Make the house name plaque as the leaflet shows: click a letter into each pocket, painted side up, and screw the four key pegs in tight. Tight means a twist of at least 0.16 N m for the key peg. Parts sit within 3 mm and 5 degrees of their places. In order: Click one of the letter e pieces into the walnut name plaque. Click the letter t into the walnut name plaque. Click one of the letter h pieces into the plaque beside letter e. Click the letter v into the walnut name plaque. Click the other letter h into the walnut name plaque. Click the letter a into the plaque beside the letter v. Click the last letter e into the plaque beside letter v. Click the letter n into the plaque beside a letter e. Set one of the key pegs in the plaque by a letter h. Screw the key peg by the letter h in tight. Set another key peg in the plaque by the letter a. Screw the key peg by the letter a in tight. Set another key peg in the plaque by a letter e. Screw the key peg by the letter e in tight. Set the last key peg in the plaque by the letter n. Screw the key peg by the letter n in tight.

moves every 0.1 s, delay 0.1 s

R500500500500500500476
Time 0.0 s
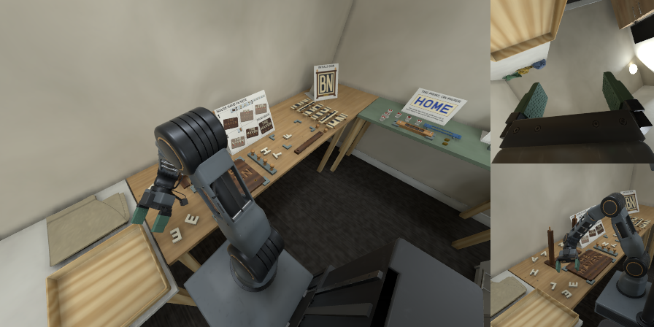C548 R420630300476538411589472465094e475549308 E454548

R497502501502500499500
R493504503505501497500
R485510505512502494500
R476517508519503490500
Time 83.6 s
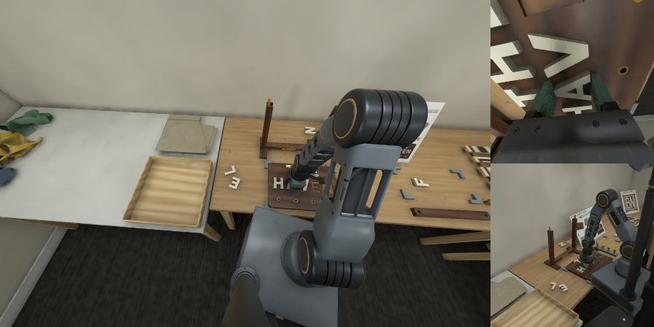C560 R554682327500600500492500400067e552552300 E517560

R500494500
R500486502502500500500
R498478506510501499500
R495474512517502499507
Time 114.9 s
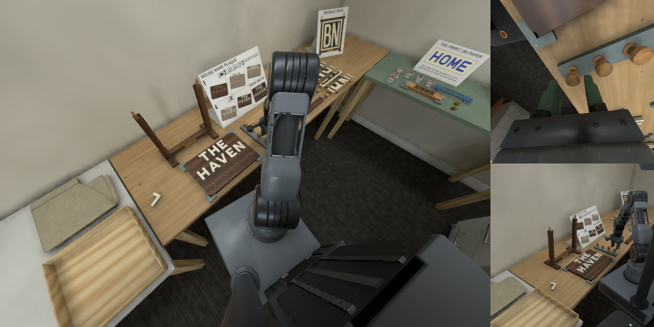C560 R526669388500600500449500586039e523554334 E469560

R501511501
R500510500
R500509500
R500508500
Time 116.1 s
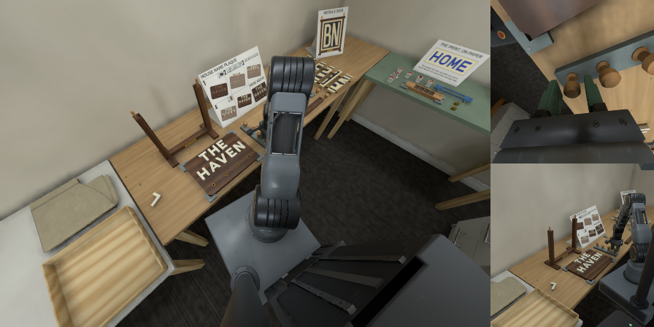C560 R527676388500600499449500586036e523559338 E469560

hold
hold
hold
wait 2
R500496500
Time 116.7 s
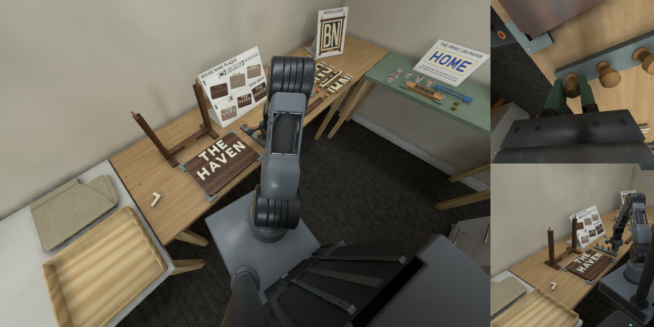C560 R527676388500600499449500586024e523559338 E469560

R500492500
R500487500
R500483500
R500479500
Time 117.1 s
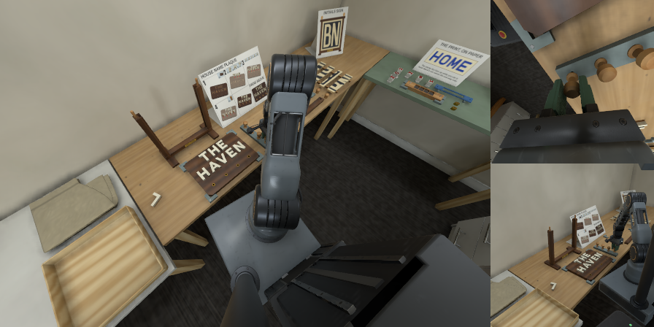C560 R527671388500600500449500586024e523556335 E469560

R500478500
R500486500
hold
hold
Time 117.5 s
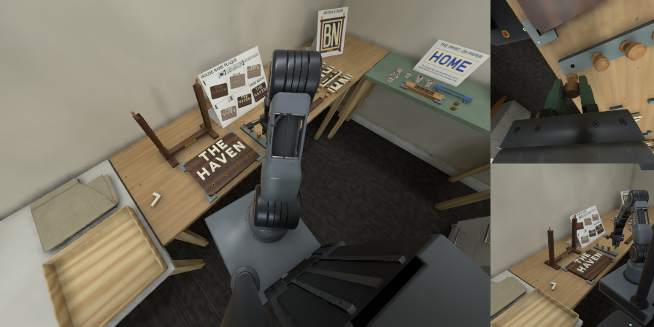C560 R527665388500600500449500586024e523553332 E469560

R499495501504498500500
R497490502508495499500
R488483504514491498500
R477479505520486498500
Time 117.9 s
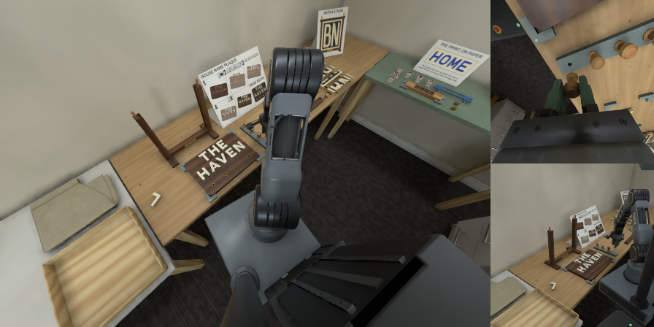C560 R524661389501599511443491581024e521549327 E469560

R463479504523481498500
R453483501524479498500
R450488498520479498500
R451492493516479498500
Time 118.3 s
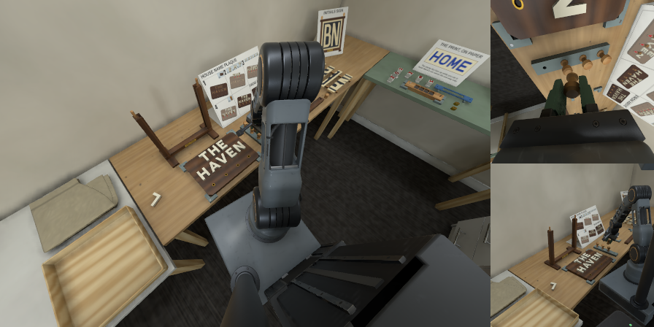C560 R506654390496590542422471555024e515542317 E469560

R452496488512479499500
R452498483509480498500
R453500477506480497500
R455501473504480497500
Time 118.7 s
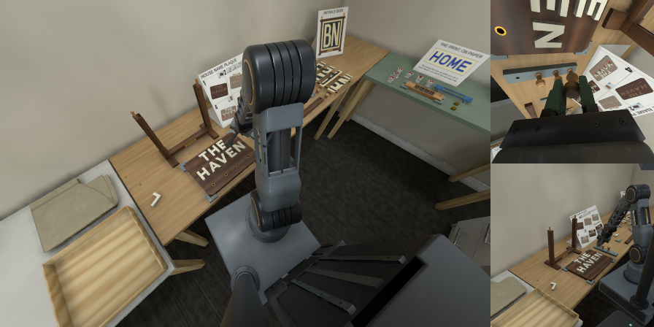C560 R487652383484584552409468524024e509541312 E469560

R457503468502479497500
R459504464501478496500
R464506459499478495500
R469508455498478494500
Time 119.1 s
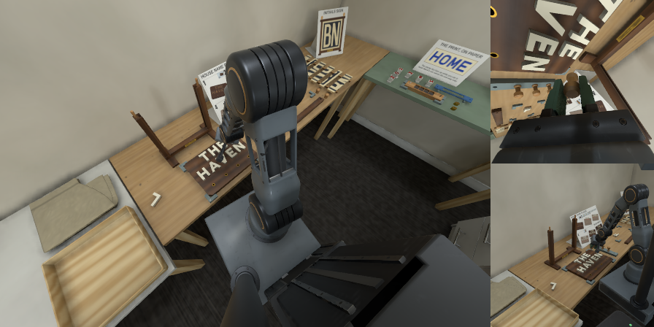C560 R472653370474584549404472497024e506540308 E469560

R474509453496479492500
R478510452494479491500
R484512453491480489500
R489514455490481488500
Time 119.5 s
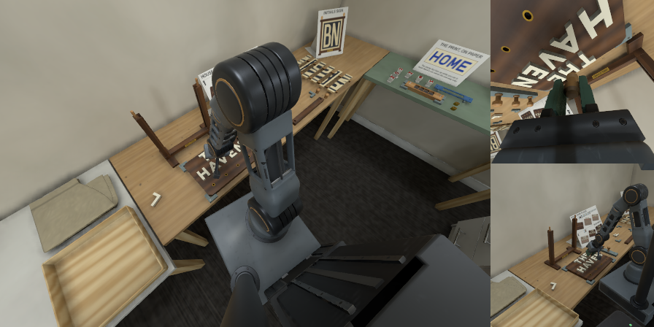C560 R461658348473591532407484466024e501539302 E469560

R492515457489482486500
R496517459488482485500
R499521464487484484500
R501523471487486484500
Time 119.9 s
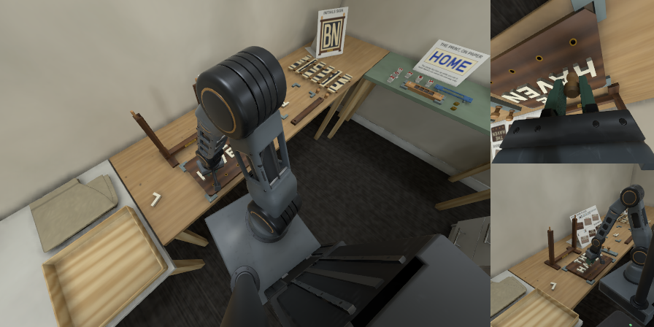C560 R459665331487599512417496444024e495540302 E469560

R502520483490489488500
R502514492493493492500
R502507497496497496500
hold
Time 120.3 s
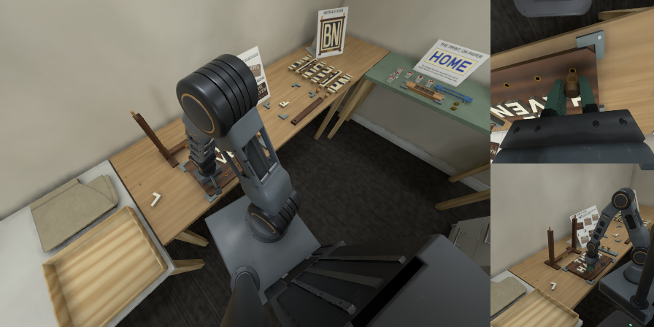C560 R460672326500600500424500436024e488544306 E469560

hold
hold
R500502500
R500505500500501500500
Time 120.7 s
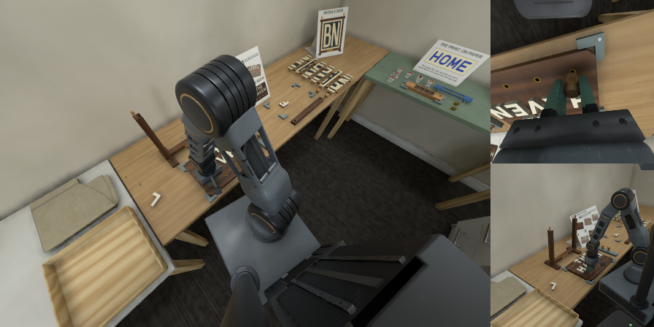C560 R460672326500600500424500436024e487545306 E469560

R500506500
R500505500
R500504500
R500504500
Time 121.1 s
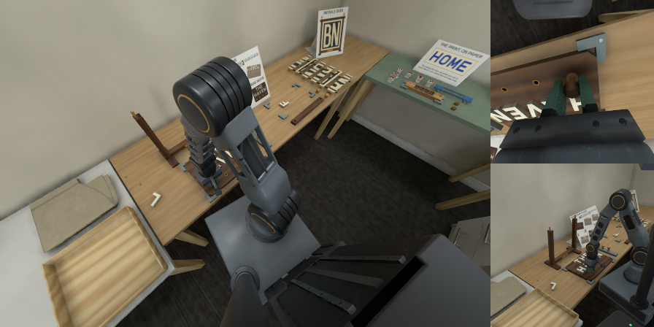C560 R460674326500600500423500436024e486546307 E469560

R500504500
R500503500500504500500
R500503500500523500500
R500503500500544500500
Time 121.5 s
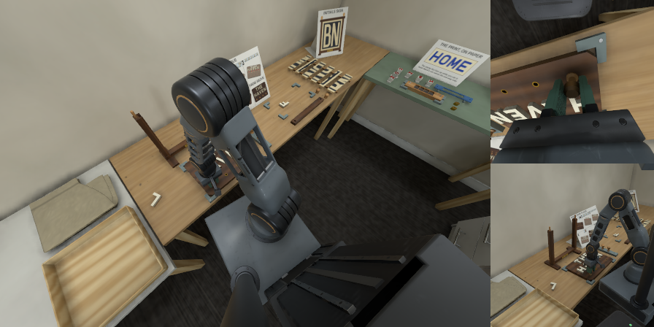C560 R460675326500600500415500447024e485546308 E469560

R500503500500554500500
R500503500500557500500
R500503500500557500500
R500503500500558499500
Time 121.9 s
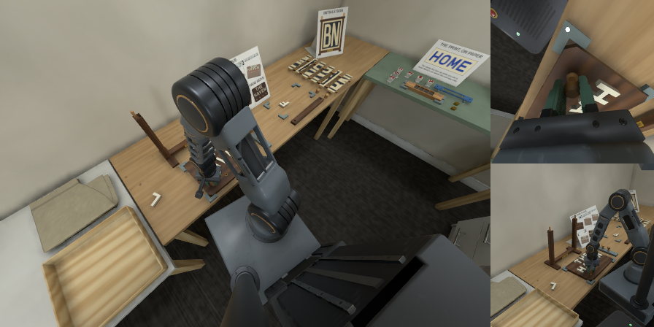C560 R460675326500600500403500526024e485546308 E469560

R500503500500557499500
R500503500500557500500
R499503500500557500500
R499503500499557499500
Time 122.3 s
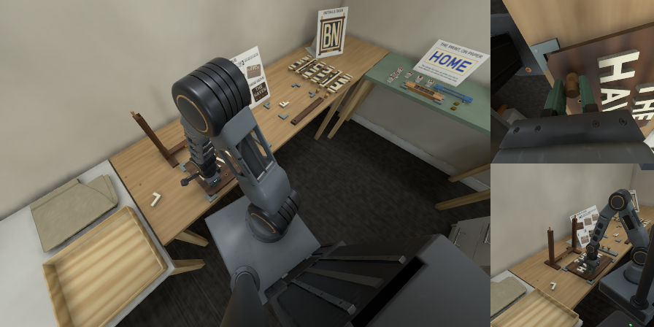C560 R460675326500600500454500589024e485546308 E469560

R499503500499557500500
R499503500500557500500
R499503500500557500500
R499503500500557500500
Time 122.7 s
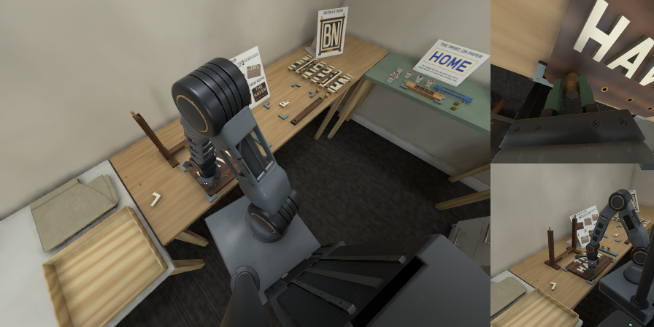C560 R460675326500600500535500594024e485546308 E469560

R499503500500557499500
R499503500500557499500
R499503500500557500500
R499503500500558500500
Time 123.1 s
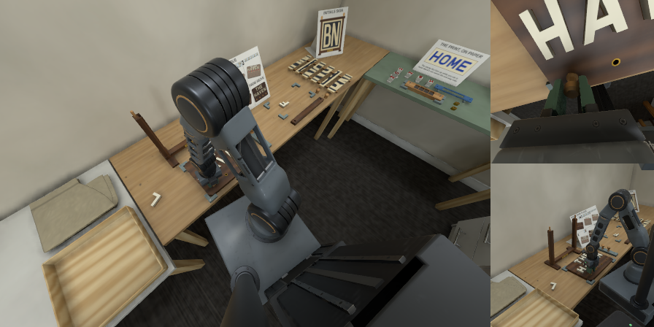C560 R460675326500600500593500536024e485547308 E469560

R500503500500557500500
R500503500500557500500
R500503500500557500500
R500503500500557500500
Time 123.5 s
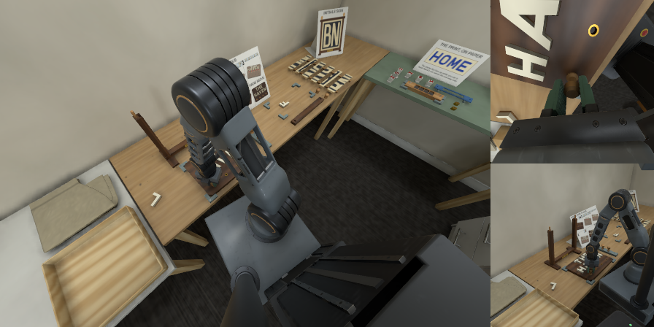C560 R460675326500600500589500455024e485546308 E469560

R500503500500557499500
R500503500500557499500
R500503500500557500500
R500503500500558500500
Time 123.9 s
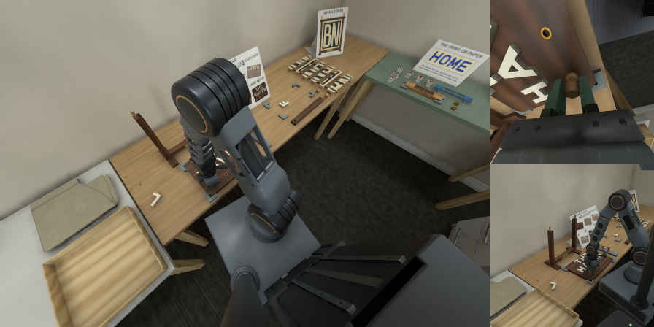C560 R460675326500600500526500404024e485547308 E469560

R500503500500557500500
R500503500500553500500
R500503500499534500500
R500503500499513500500
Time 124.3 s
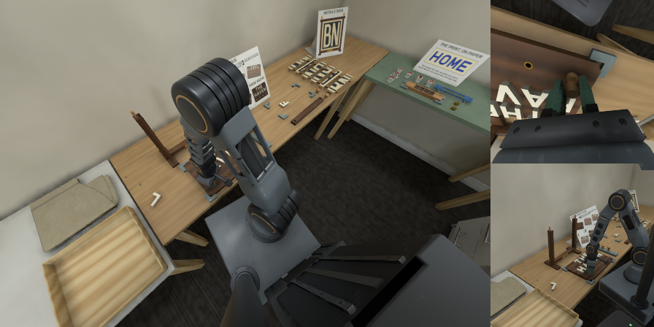C560 R460675326500600500461500408024e485547308 E469560

hold
R500503500500501500500
hold
hold
R500503500500500500514
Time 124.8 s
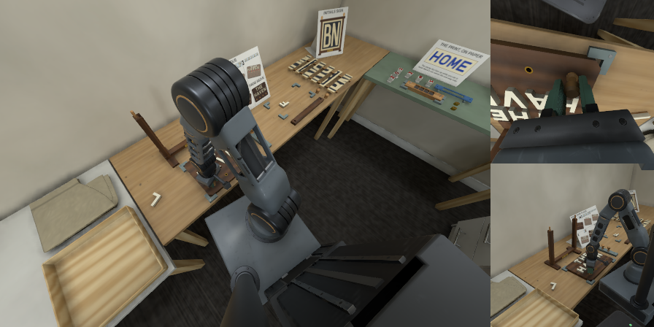C560 R460675326500600500456500410024e485547308 E469560

R500503500500500500507
hold
hold
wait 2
R500499500500496500500
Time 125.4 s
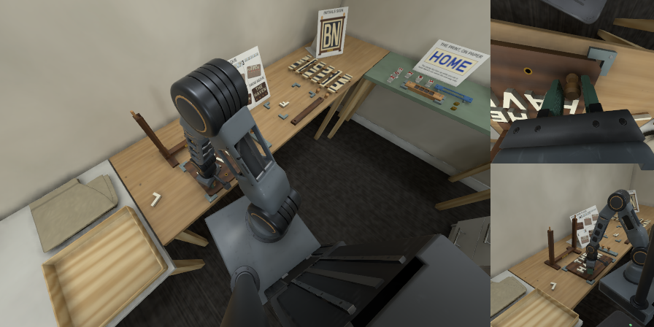C560 R460676326500600500456500410031e484547308 E469560

R500499500500478500500
R500500500500459500500
R500500500500450500500
R500500500500448500500
